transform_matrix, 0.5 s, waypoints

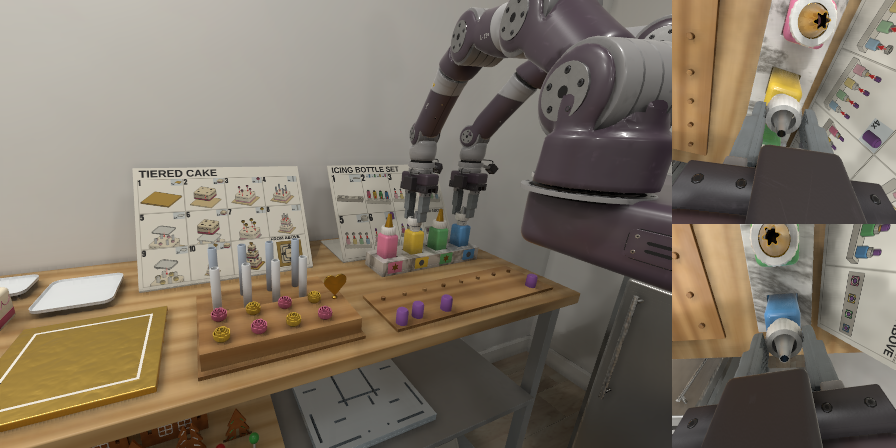R 539 -127 145, -1 0 -100, 99 14 -1, 38. L 536 55 147, 0 1 -100, 99 15 0, 38. Base. Camera -160 608 376, 87 -39 -29, -40 -92 3
right matrix: -0.143 0.990 -0.006 0.539 0.990 0.143 0.004 -0.127 0.005 -0.005 -1.000 0.145; gripper: 0.038
left matrix: -0.147 0.989 -0.004 0.536 0.989 0.147 0.006 0.055 0.006 -0.003 -1.000 0.147; gripper: 0.038
base: 0.000 0.000 0.000

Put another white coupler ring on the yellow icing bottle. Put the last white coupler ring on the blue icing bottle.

right matrix: -0.143 0.990 -0.002 0.538 0.990 0.143 0.004 -0.127 0.004 -0.002 -1.000 0.133; gripper: 0.001
left matrix: -0.147 0.989 -0.001 0.534 0.989 0.147 0.005 0.054 0.005 0.000 -1.000 0.135; gripper: 0.000
